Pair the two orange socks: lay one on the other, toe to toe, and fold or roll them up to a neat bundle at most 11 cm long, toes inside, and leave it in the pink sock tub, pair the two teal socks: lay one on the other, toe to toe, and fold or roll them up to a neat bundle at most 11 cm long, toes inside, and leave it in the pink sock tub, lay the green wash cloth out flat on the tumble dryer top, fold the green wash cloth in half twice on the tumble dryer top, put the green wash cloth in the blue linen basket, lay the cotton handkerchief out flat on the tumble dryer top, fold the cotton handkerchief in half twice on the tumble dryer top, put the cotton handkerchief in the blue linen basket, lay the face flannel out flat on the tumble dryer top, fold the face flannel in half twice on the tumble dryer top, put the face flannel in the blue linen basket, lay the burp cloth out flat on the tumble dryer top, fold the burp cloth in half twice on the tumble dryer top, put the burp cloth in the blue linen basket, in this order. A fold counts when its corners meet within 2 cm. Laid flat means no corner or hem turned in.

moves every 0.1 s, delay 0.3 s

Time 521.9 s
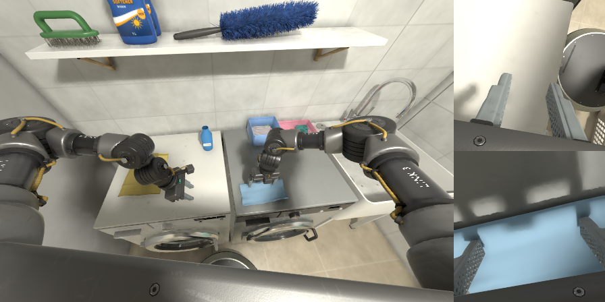C549 R543671340500600500599500512106e592571320 L465648318536593511512507401040e380568316 E505550

R500501502e496498502
R499500504
R499499505
R499499505
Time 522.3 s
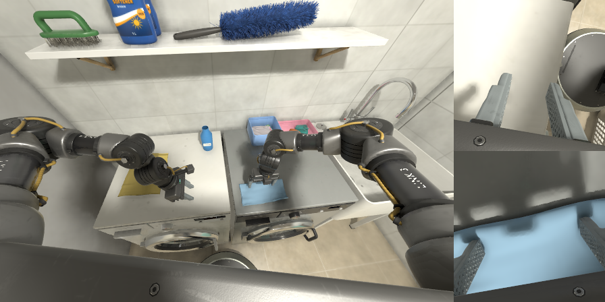C549 R543673340500600500599500512106e591572320 L465648318536593511512507401040e380568316 E505550

R500499506
R500500505
R500500503
hold
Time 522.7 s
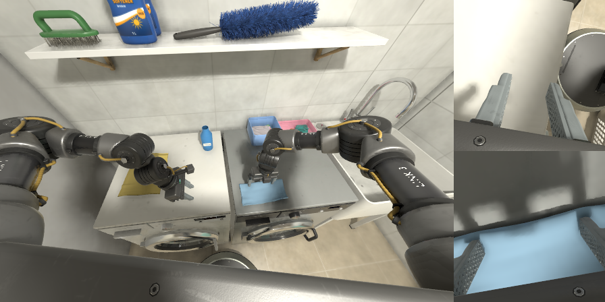C549 R543673342500600500599500512106e590571320 L465648318536593511512507401040e380568316 E505550

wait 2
R500501500
hold
R500501501
R500500503
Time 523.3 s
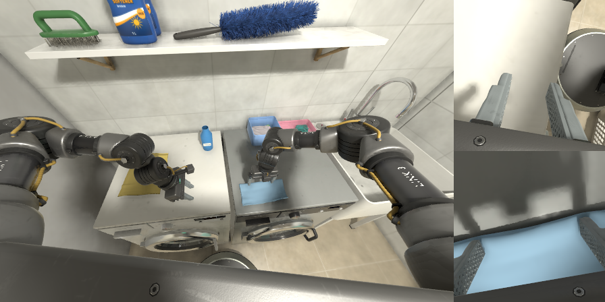C549 R543673343500600500599500512106e589571320 L465648318536593511512507401040e380568316 E505550

R499500503
R499500503
R500500503
R500500503
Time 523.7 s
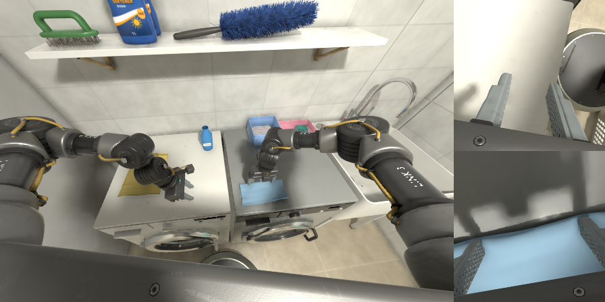C549 R543673344500600500599500512106e589571320 L465648318536593511512507401040e380568316 E505550

hold
hold
hold
R500497500500500500496 L504500500501500501500
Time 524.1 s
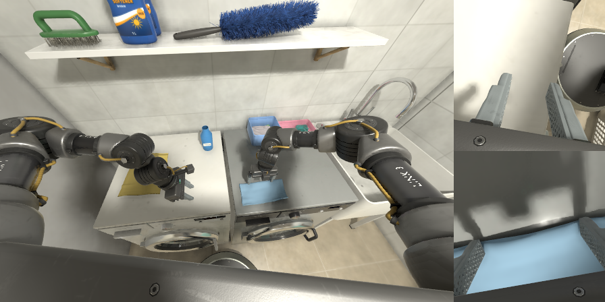C549 R543673345500600500599500512106e588571321 L465648318536593511512507401040e380568316 E505550

R500494499500500500490 L509501500501500502503
R500490499500500500490 L517503500501500503500
R501488499500500500497 L523504501501500504496e536499523
R501487499 L526505501502500504500e542498524
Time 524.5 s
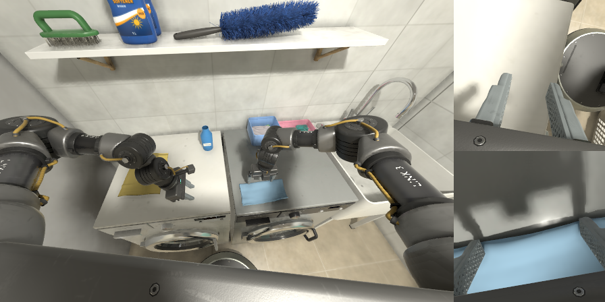C549 R543672345500600500599500512101e588571321 L466648318536593511512508401040e381568316 E505550

R501488497501498500495 L526505500502499504492
R502489496502492499500 L523505499502499503500
R502490496502486499494 L520504499501500503500
R503490494503483499500 L520505499501500503500
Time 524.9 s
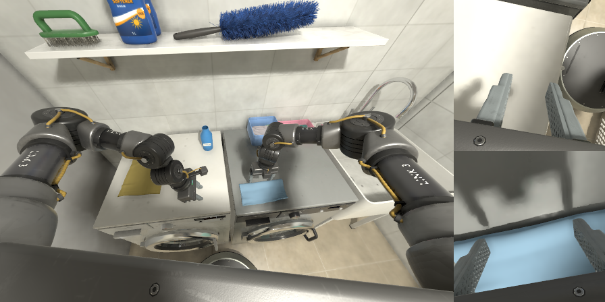C549 R543668345500600500599500512088e589568321 L475650318531594513511510401035e395567325 E505550

R505490492503482499493e509487499 L522505499502500503500
R508490490503482499500e509486499 L524505499502499503500
R509491489503482499493e511487498 L525505499502499503503
R509491489503482499500 L525505499502500503500
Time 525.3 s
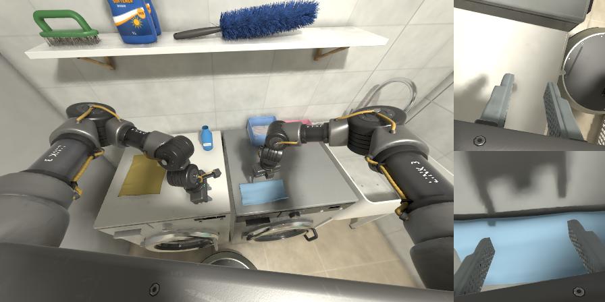C549 R544663342501600504595498532076e592564321 L484652318526595515512512401035e410568331 E505550

R509492489502482499494 L524506499501500503497
R509493489502483499500 L523506499501500502500
R510496488503483499494 L522506498502500502500
R510498489503482499500 L521506498502499502500
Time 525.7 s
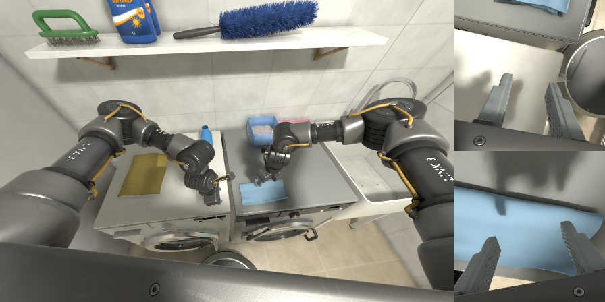C549 R547659338501600509583495556063e596559320 L495654317522596518511515402038e427569334 E505550

R510499490503482500495 L520505498501499502500e532494499
R511500489503483501500 L519505498501500502500
R513502489503483501495 L519505498
R513503488503482500500 L520506497500500501500
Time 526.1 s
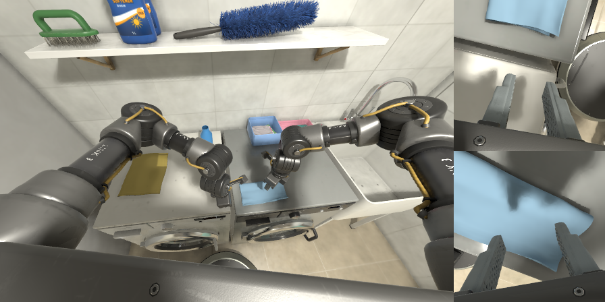C549 R552658333499599513566491575051e603556318 L504657317519596520512518402032e441571334 E505550

R513503488503482500495e521500489 L520505498501500501500
R513504489503482501500e522500487 L518505498501499502500
R514504490503482501495 L517505498
R513505490503482501500 L516506498501500501500
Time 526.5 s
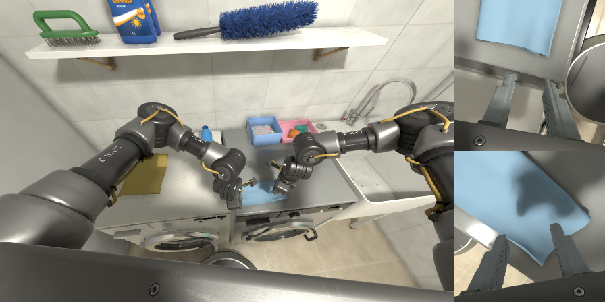C549 R557659329495598517544487589041e611557314 L512659316517596520511518402032e451570333 E505550

R511505491503483501495 L514506499501500501500
R508505492503483501500 L511505499
R506506494503483500500 L509506500501500501500
R505512494502484500500 L511511501
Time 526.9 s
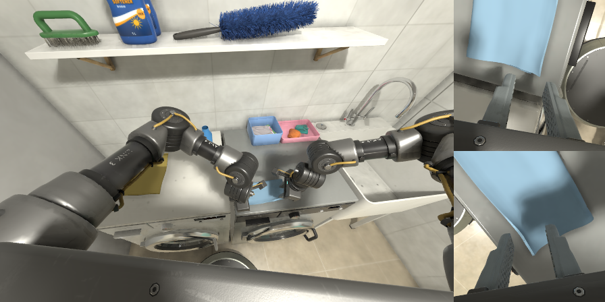C549 R562661325489598519520484597031e620558308 L519662315515597522512520403032e460572331 E505550

R505518494502486500500 L513516501
R504517495501490500500e510518489 L509514501
R502511498501494500500e507516491 L504509500
R500505499
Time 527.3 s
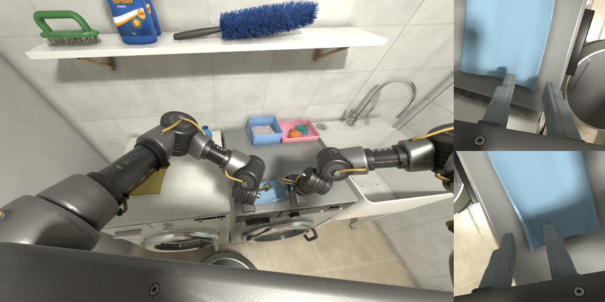C549 R565665322484597519496480598031e627561303 L524666316513597522511521403032e466575329 E505550

R499502499500499500500
R499500500
L500500501
hold
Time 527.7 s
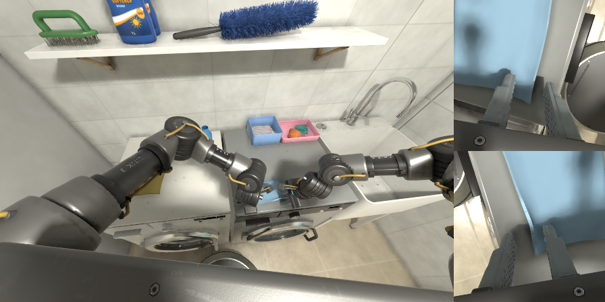C549 R566669321482597519489479597031e630567299 L526669316513597522511521403032e467578327 E505550

hold
R500501500 L500501500
R499503500 L499503500
R499506500 L499506500
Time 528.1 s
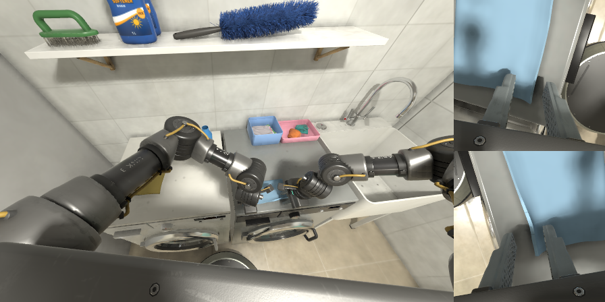C549 R566669321482597518488479597031e630567299 L526669316513596523511521403032e467578327 E505550

R500508501 L500508500
R500508502 L500509499
R500508501 L500509499e501504498
R499506501 L499507500e501501499
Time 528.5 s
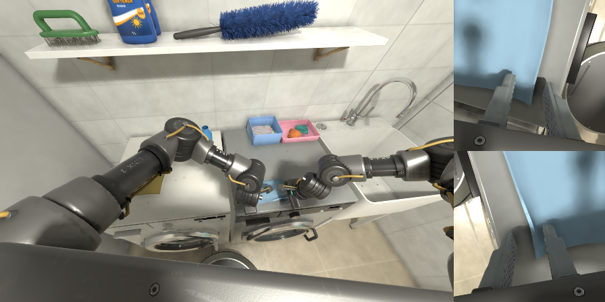C549 R566671321482597518488480597031e630568299 L526671316513596523511521403032e467579327 E505550

R500505500 L500504500
R500502500
hold
hold
